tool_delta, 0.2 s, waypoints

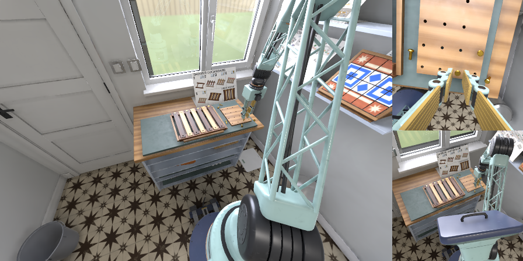R 381 662 770, 0 100 0, 95 0 32, 25. Camera 749, 0 74 68, 100 0 0

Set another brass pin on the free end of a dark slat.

R501500514500500500500
